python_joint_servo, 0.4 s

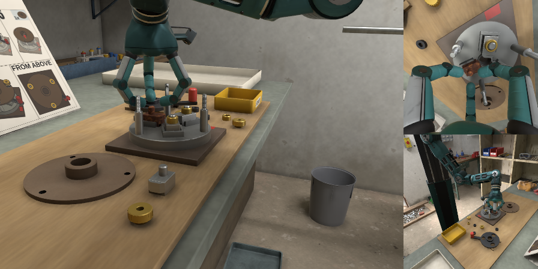R joints -43 27 77 -40 -95 -105, 462 264 79, 0 0 -100, -79 62 0, 31, tips 0 -24 136, 20 12 136, -20 12 137. Torso joints 794. Base. Camera 21 681 237, 58 -74 -34, -78 -62 2
arm.servo_j([-0.757, 0.472, 1.341, -0.693, -1.664, -1.838])
arm.gripper.move(0.031)
arm.move_thumb(0.000, -0.024, 0.136)
arm.move_index(0.020, 0.012, 0.136)
arm.move_middle(-0.020, 0.012, 0.137)
torso.move(0.794)
base.move(0.000, 0.000, 0.000)

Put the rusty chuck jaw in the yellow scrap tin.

arm.servo_j([-0.757, 0.463, 1.286, -0.690, -1.614, -1.796])
arm.move_middle(-0.021, 0.011, 0.136)
